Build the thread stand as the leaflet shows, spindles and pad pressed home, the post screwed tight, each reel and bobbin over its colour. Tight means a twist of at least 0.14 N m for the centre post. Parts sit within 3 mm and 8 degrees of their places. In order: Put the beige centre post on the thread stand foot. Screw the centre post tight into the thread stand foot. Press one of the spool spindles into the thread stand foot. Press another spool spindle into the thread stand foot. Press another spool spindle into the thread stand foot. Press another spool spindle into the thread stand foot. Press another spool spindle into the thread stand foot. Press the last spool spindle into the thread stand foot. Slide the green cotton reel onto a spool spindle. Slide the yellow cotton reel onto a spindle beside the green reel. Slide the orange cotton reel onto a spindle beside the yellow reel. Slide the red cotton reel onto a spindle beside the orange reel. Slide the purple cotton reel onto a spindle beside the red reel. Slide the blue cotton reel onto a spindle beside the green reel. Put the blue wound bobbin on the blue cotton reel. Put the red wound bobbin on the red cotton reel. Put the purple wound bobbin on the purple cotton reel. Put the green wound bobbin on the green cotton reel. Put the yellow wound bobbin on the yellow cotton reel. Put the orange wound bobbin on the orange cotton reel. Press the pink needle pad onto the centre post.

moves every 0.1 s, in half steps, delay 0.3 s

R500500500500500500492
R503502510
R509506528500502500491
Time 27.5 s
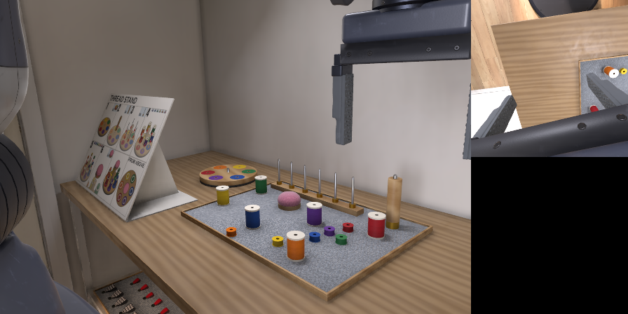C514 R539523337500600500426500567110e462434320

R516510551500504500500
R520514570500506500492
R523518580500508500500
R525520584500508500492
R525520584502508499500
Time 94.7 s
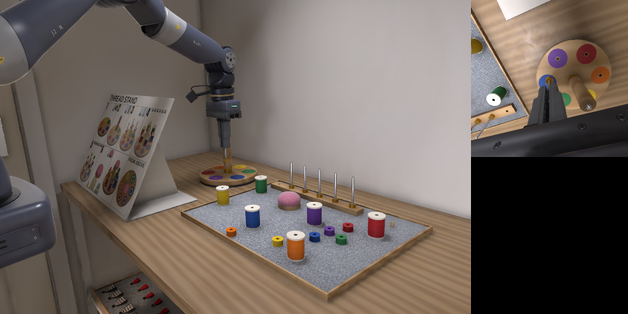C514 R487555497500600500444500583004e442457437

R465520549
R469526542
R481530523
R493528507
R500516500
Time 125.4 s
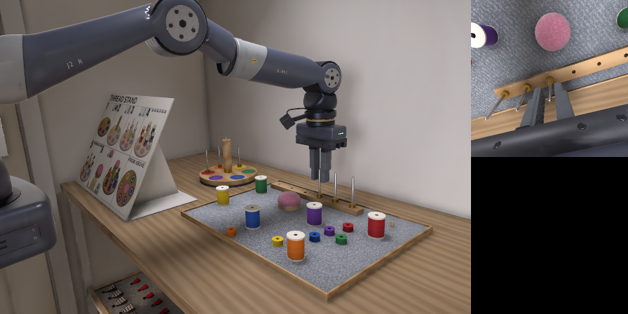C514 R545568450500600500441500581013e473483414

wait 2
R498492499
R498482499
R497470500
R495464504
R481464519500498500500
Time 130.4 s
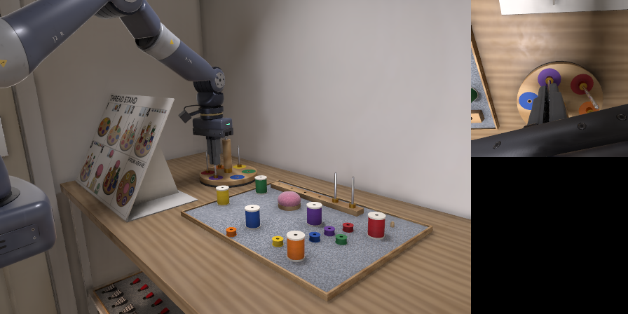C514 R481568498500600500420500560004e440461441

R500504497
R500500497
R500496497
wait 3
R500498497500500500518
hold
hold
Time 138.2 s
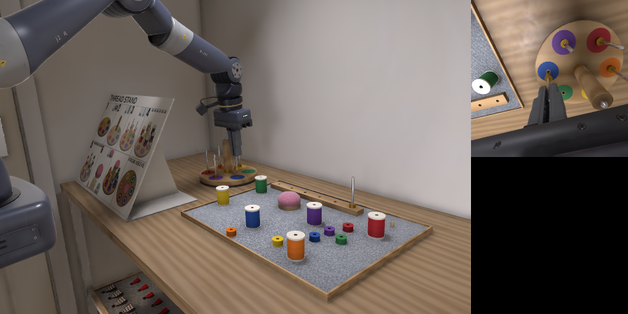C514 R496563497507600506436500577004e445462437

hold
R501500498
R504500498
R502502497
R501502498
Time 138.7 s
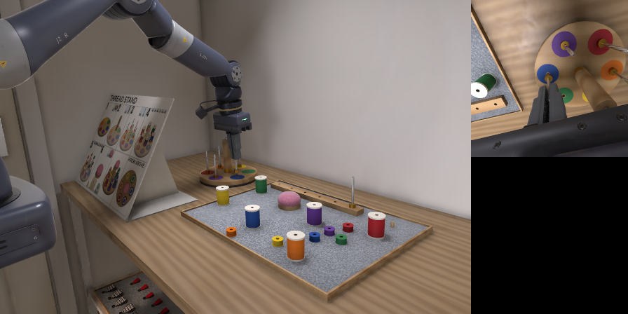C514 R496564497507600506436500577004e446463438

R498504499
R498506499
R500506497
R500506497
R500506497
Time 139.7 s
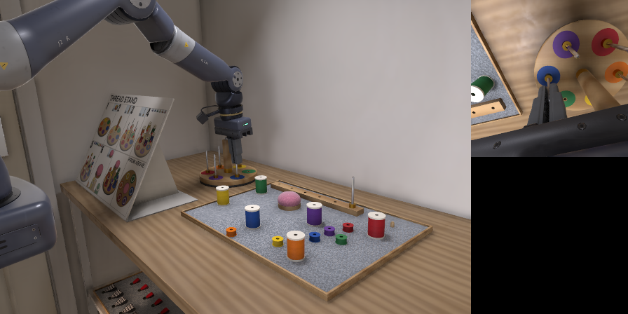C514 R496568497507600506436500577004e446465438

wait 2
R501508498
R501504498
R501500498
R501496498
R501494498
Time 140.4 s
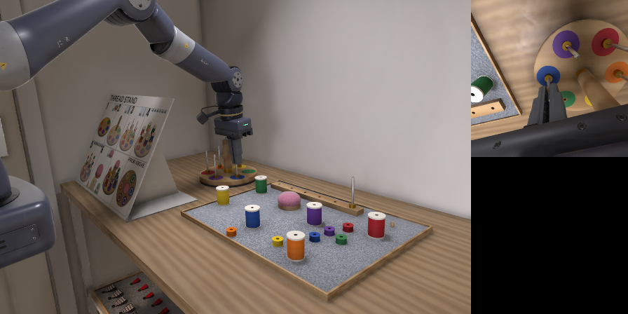C514 R496568497507600506436500577004e447465438

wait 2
R501496498
R501496498500500500518
hold
R500500497
hold
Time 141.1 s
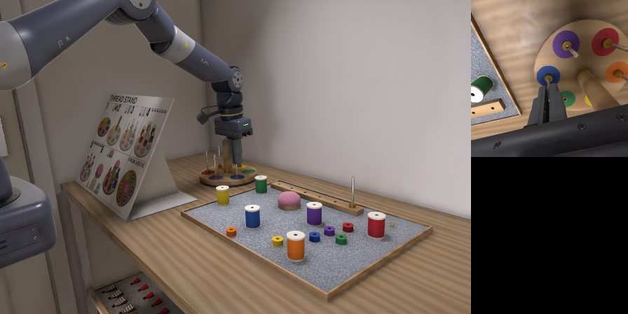C514 R496568497507600506436500577004e446465438

hold
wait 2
R498488499
R498476496
R498460496
R503452492
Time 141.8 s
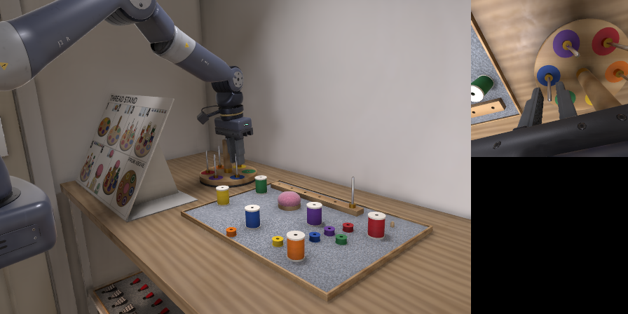C514 R497568497507600506436500577022e447465438

R522456479501502498500
R542464459501504498500
R556476444501506498500
R560484437502506497500
R560492435502508497500
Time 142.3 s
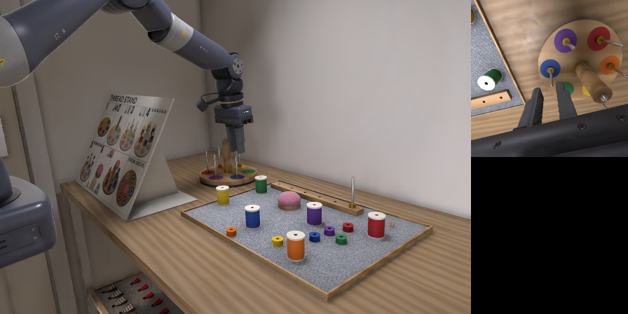C514 R497559496507600506436500577022e446459435

R561492436502508497500
R561494436501506496500
R564496433501506496500
R561498433502508497500
R561500433502508497500
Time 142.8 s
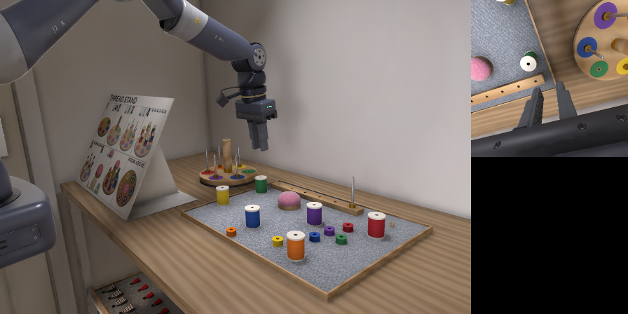C514 R512555481509599507441500581022e452456426

R563500434502508497500
R563502434502506497500
R563504434501506496500
R563506434501508496500
R561506436502508497500
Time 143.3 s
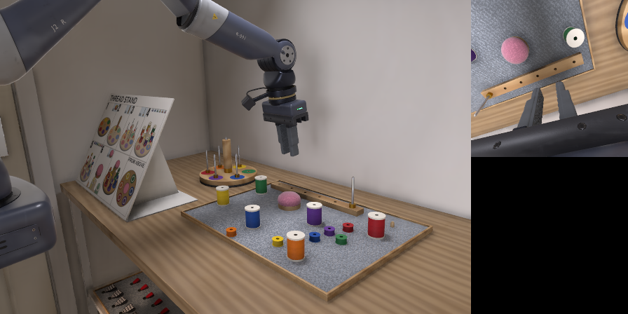C514 R530554463513599508446500584022e460457417

R561508436502508497500
R557510438502506497500
R554512443501506496500
R545518451
R533526465501504498500
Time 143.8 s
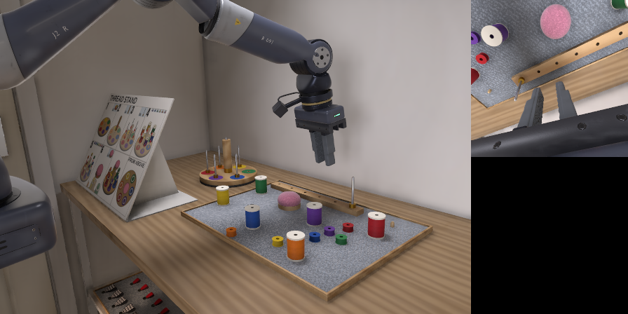C514 R548556444517598509453500588022e469463408

R519532481
R505534494
R498530499
R497522500
R498510499
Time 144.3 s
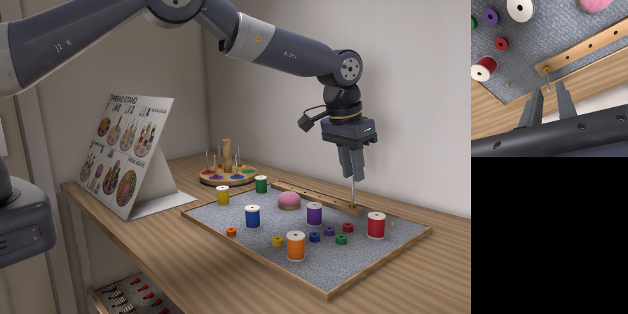C514 R559563433518598509456500590022e475472402

R500502500
hold
R497498500
hold
R498498499500500500478
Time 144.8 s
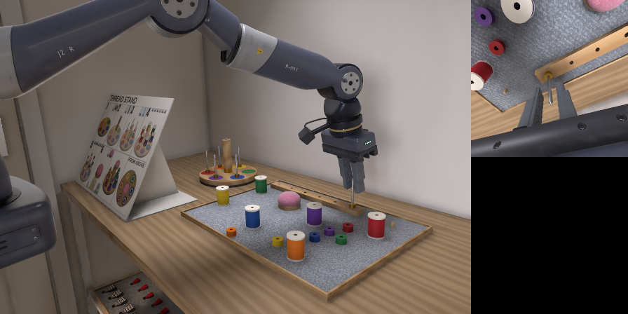C514 R559568433519598509456500590022e476475402

hold
R498498499
hold
hold
hold
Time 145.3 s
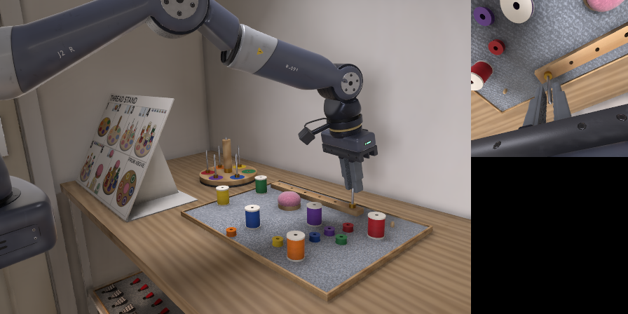C514 R559568433519598509456500590008e476475402

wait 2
R498490499
R498482499
R496470502
R491464509
R478470526
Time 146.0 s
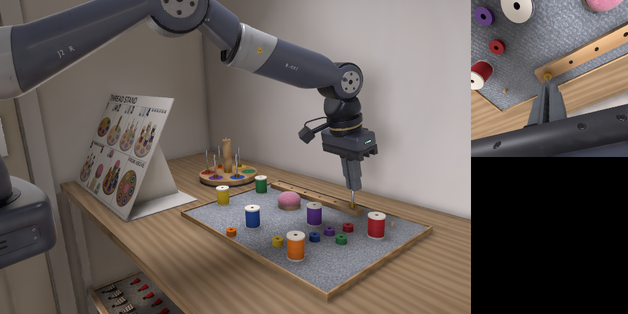C514 R559568433519598509456500590004e476475402

R465478544
R454484560
R448486568500498500500
R444490573
R447492573
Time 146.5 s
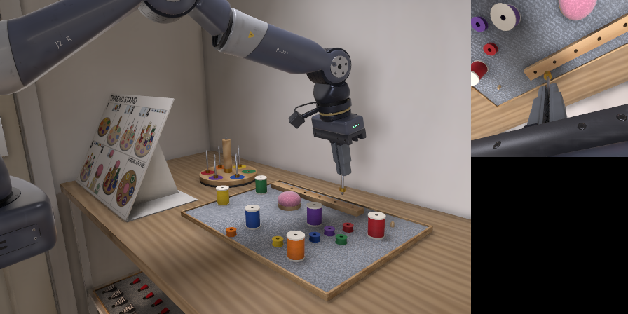C514 R554560440519598509456500590004e472469405

R447494573
R447494573
R445496572500498500500
R447496570
R447496570
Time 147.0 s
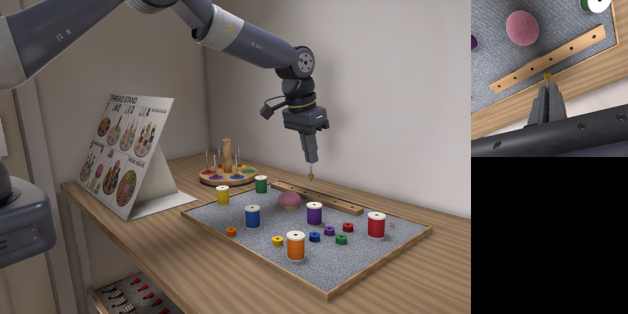C514 R540558460519598509456500590004e465463415

R447496570
R448498571501498498500
R448500571
R449502570
R447502570
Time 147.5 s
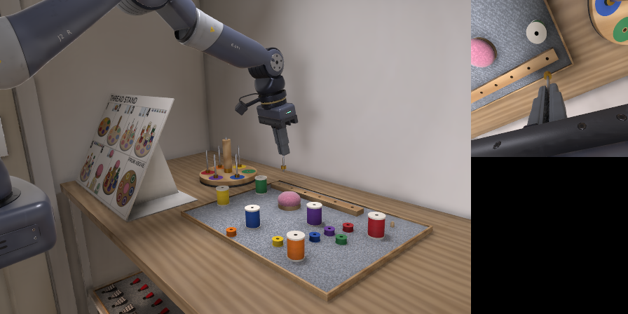C514 R528558478519598509455500589004e458462425

R451502568502498501500
R454504563
R460508552
R463508547
R472512539
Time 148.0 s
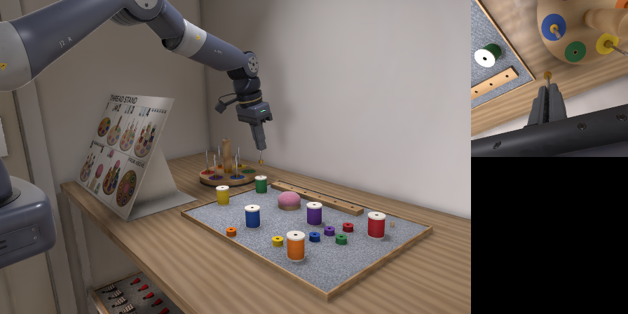C514 R513559499519598510454500589004e450466435

R480516528
R489518515
R498516503
R500510497500500500500
hold
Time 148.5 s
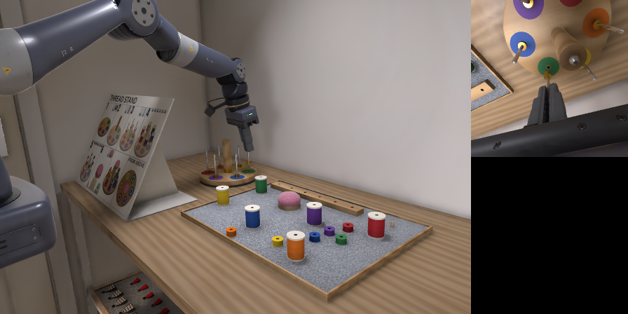C514 R506562510519598510453500588004e447472442

hold
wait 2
R498500499
R498502499
R498504499
R500504497
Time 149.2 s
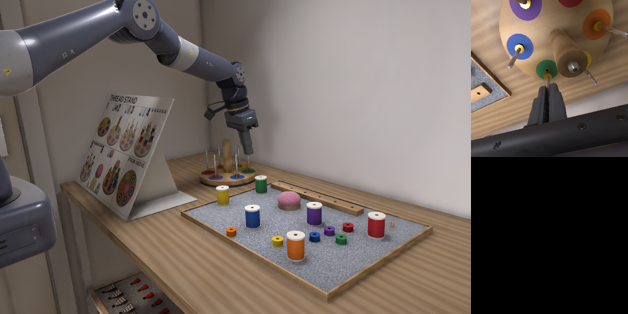C514 R505564510519598510453500588004e447474443

R500504497
R500506497
R500508497
R500508497
R500506497
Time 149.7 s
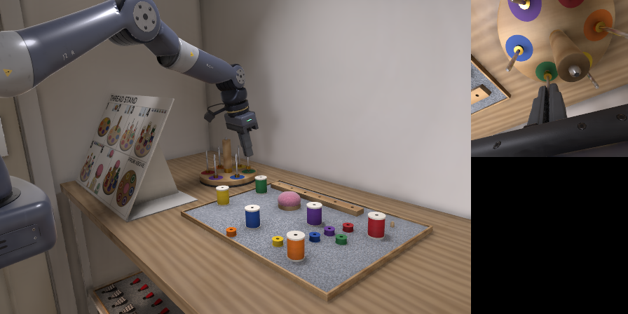C514 R505566510519598510453500588004e447475443

R500506497
R500508500
R500510500
R500512497
hold
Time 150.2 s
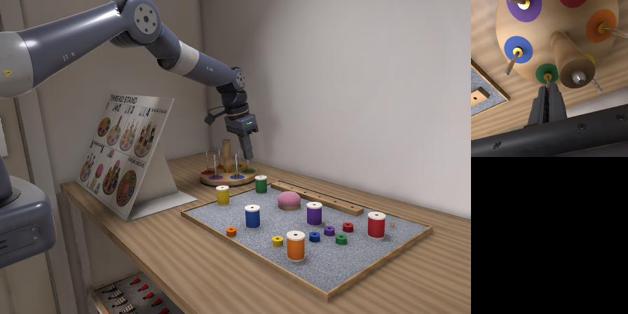C514 R505568510519598510453500588004e447476443

hold
R500508497
R498504499
R498500499
R497496498
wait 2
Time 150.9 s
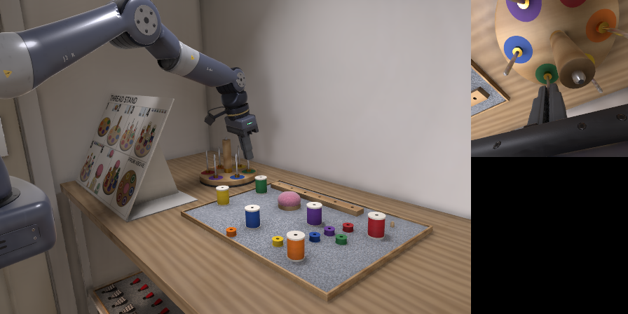C514 R505568510519598510453500588004e447476443

hold
R498498499500500500518
hold
hold
R500498497
hold
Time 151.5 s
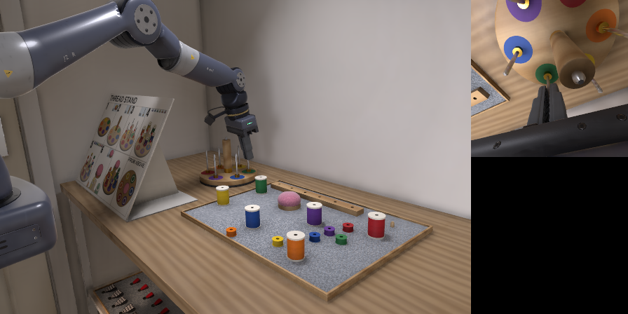C514 R505568510519598510453500589009e447476443

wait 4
R501500496
hold
R500498497
hold
R498496499
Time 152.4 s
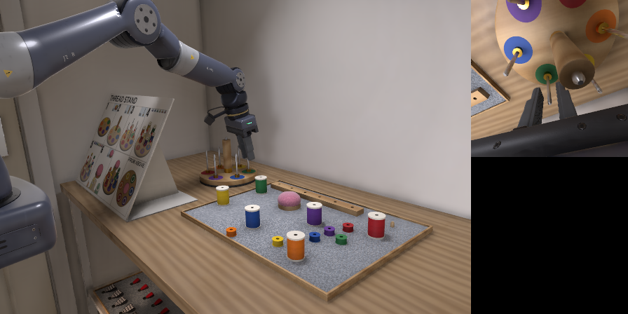C514 R505568510519598510453500588022e447476443

R500488497
R500476497
R500460497
R500452493
R505462466
R510476438499500502500
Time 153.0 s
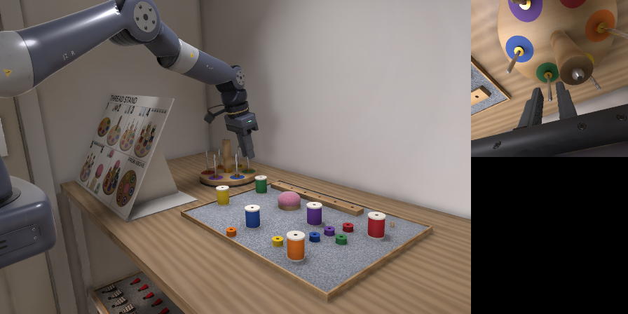C514 R505566510519598510453500588022e447474443

R513488421
R513498413499500502506
R515508412498500503500
R515514412498500503507
R513520418
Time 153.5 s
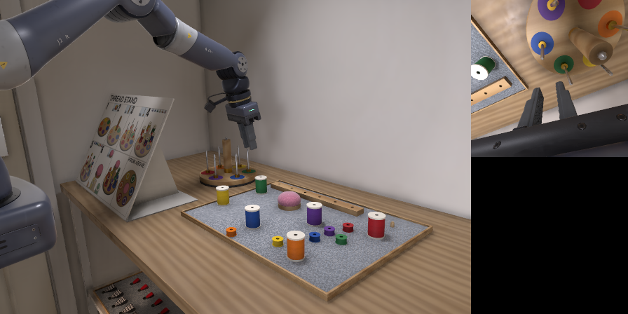C514 R507558499518598509453500588022e447462436

R511524427499500502507
R509532440
R507536453499500502506
R503538472
R501538488
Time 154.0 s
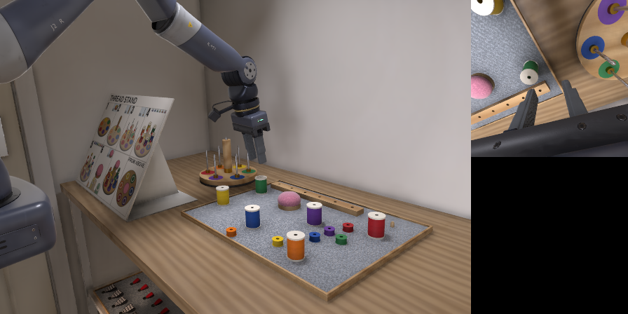C514 R511563477516598508453500588042e451454426

R500532497
R501520498
R498510499
R498502499
hold
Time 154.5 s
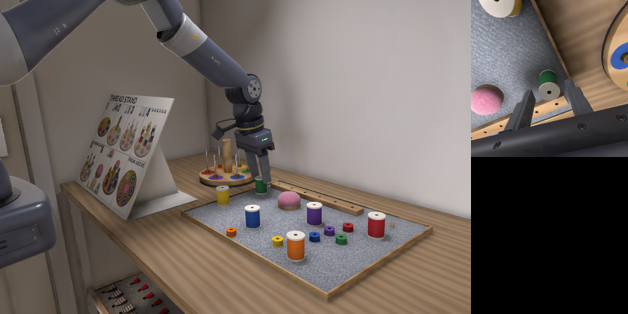C514 R512573471515599508453500588048e455458426

hold
R498498499500500500495
hold
hold
R500498497501500498495
hold
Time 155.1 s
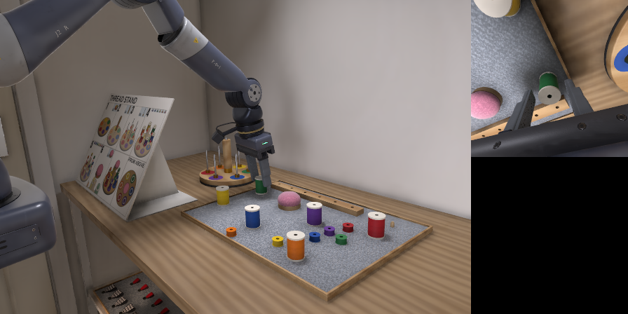C514 R512574471515599508453500588047e455459426

R500498497500500500495
hold
R500500500500500500495
hold
R498498499500500500495
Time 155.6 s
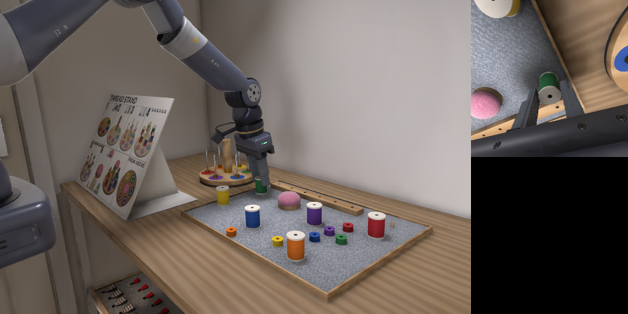C514 R512574470516598508453500588033e455459426

hold
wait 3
R498492499
R498484499
R498474503
R497466510
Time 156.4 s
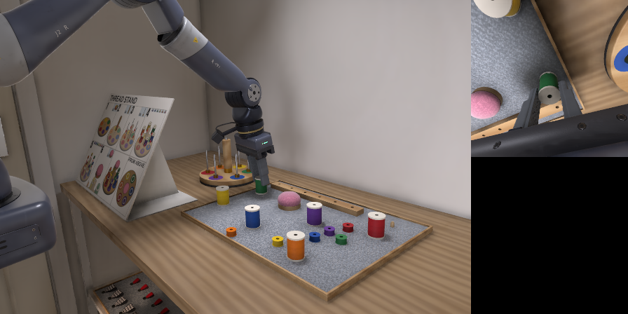C514 R512574471516598508453500588030e455459426

R496460526500502500500
R491456543
R489456556500502500500
R487456565500504500500
R487456569
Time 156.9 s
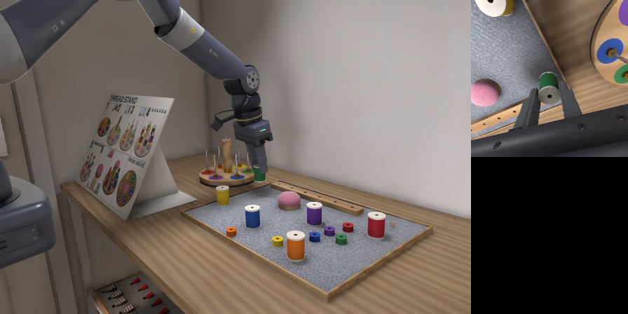C514 R511567474516598508454500589030e452456426

R485458571500504500500
R487462569
R489470563502504501500
R489474559503504500500
R488482553
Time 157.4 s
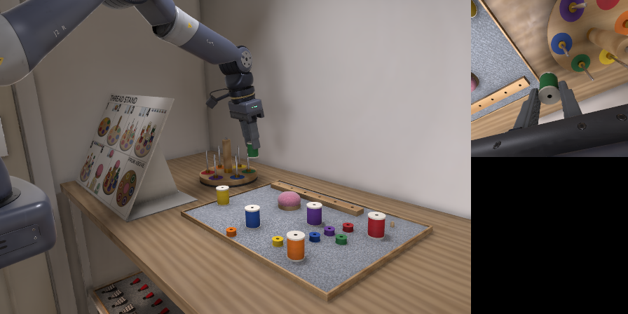C514 R508555493516598507457501590030e448458433

R491492543500502500500
R494502535
R497510518
R498514503
R500508497
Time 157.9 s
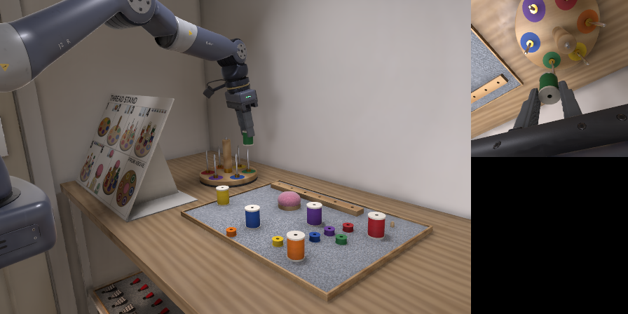C514 R505550508516599507459500591030e446467440

hold
hold
R500502497
R498504499
R498506499
R500506497
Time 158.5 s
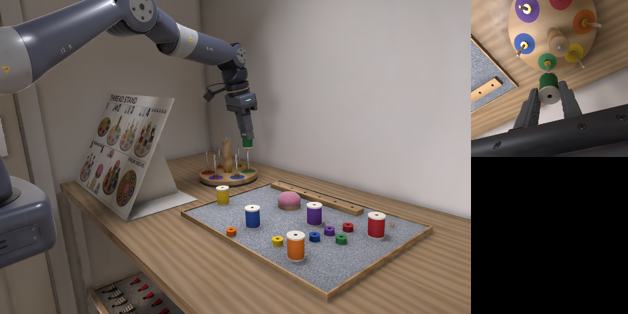C514 R505553510516598507459500591030e446470442

R500508497
R500508497
R498514499
R498520499
R500528497
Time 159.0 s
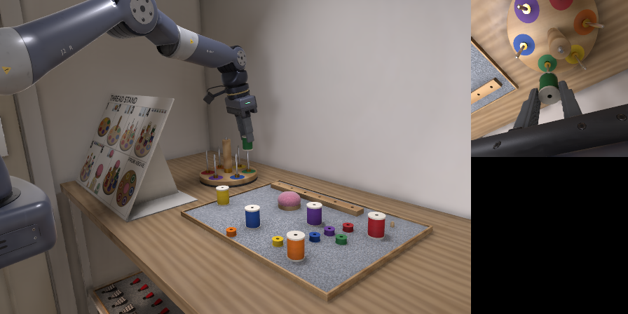C514 R505554510516599507459500591030e446471442

R500532497
R500532497
R501530498
R501526498
R500522497
